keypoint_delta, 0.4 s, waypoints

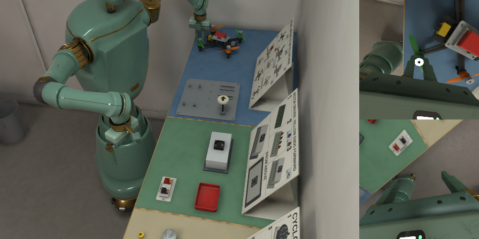R -224 939 857, 0 100 0, -60 0 -80, 110. L 65 1076 1798, 0 100 0, 96 0 -29, 21. Base. Camera 2006, -3 68 73, 100 4 0

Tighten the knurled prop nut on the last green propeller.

R500500500 L500500500494500501504500499 B500500500
